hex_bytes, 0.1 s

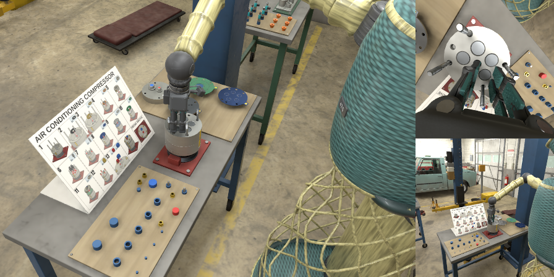R -44 836 934, -1 100 -1, 2 -1 -100, 29. Camera 991, 5 69 72, 100 -7 0

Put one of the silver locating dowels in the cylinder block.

7FE80078D7FB801839BD3
